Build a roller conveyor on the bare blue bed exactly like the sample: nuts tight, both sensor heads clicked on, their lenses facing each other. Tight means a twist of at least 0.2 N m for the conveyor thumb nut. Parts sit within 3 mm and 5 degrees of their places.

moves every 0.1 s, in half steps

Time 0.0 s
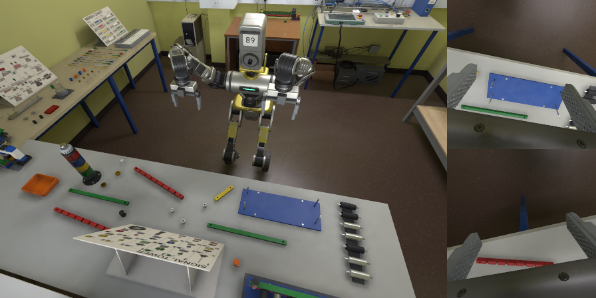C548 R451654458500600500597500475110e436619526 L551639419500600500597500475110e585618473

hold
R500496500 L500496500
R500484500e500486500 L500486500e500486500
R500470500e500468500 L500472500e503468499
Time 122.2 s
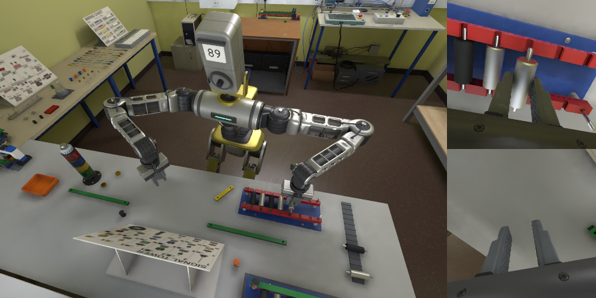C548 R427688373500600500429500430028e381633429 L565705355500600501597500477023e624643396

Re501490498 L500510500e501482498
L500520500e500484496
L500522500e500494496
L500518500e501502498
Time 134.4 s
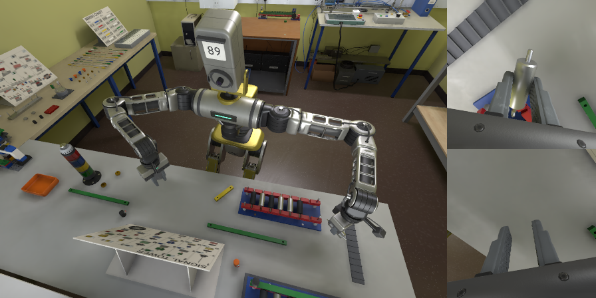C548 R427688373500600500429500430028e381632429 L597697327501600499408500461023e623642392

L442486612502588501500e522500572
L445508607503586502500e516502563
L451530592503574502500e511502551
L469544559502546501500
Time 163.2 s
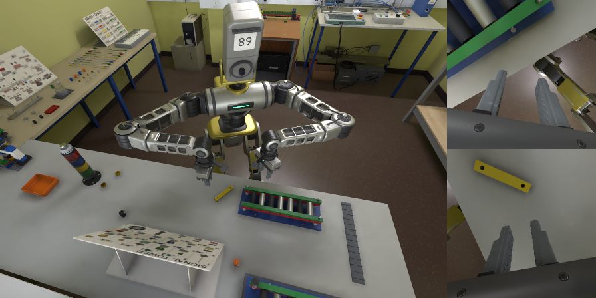C548 R474692376501600499477499403024e407635391 L537698388501600500446500584038e610642406

R381488512 L386514473499490502500e396514440
R382488513 L386516473499490502500e395510450
R382490513 L386522473499490502500
R384490514 L388526472499490502500
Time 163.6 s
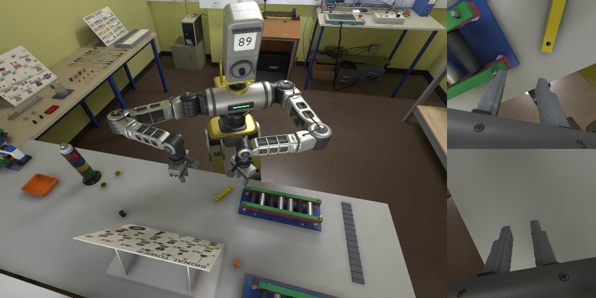C548 R448690379501600499477500403024e389639415 L512702382500600500439500579038e586645394

R388490514 L393532473500492500500
R405492510 L411530477498492499500
R430494507 L438522483
R460496504 L465512488499498502500
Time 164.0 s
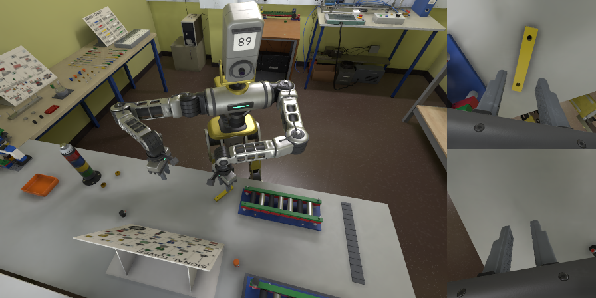C548 R430688381501600500477500403024e383643435 L494708378501600500436501576038e565648392

L487506494
hold
R500500500 L501500498499500502500
hold
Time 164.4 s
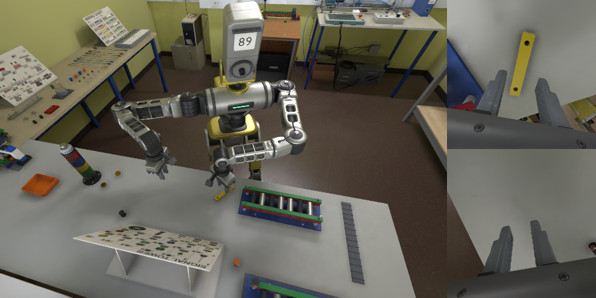C548 R429688381500600500477500403024e383644436 L493708377500600500435500576038e564649392

L500514500
L503540499
L503554499
L501554498
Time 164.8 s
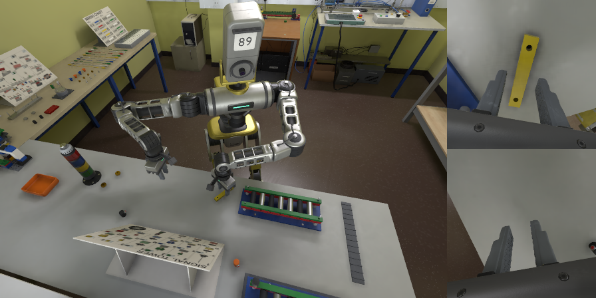C548 R429688381500600500477500403024e383644436 L494716377500600500435500576038e564653392

L500540500
L500518500
hold
hold
L500500500500500500462
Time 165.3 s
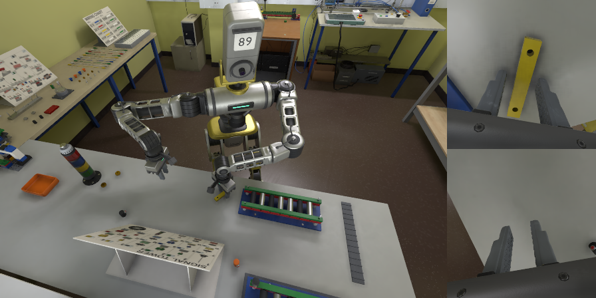C548 R429688381500600500477500403024e383644436 L494721377500600500435500576038e563655393

hold
hold
hold
hold
hold
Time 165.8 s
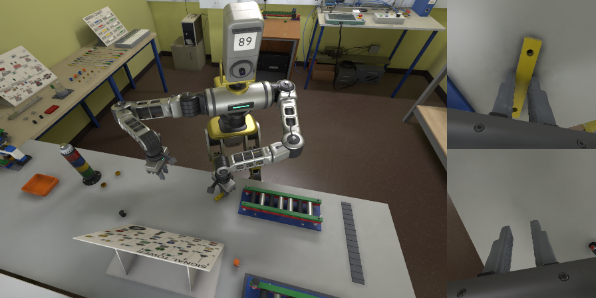C548 R429688381500600500477500403024e383644436 L494721377500600500435500576017e563655393

L500478500
L502452501
L508422498500498500500
L519404493500496500500
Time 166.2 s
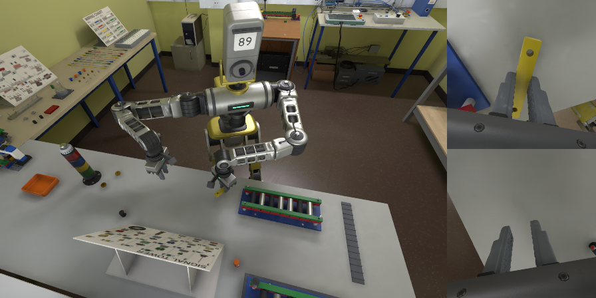C548 R429688381500600500477500403024e383644436 L494711377500600500435500576017e565650392

L553412483500490500500
L587434476501484498500
L606456471501480498500
L612470470500478500500
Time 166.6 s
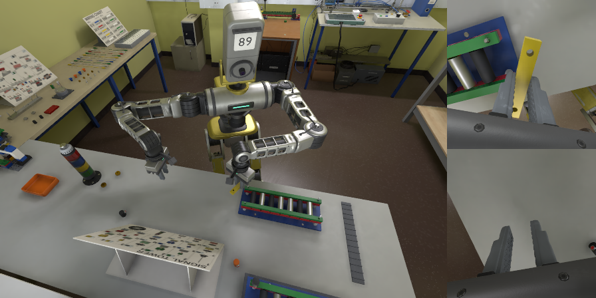C548 R429688381500600500477500403024e383644436 L514694371500600499425500567017e580642393

L614482466500478500500
L618494466503478499500
L618498466501478498500
L617498465500478500500
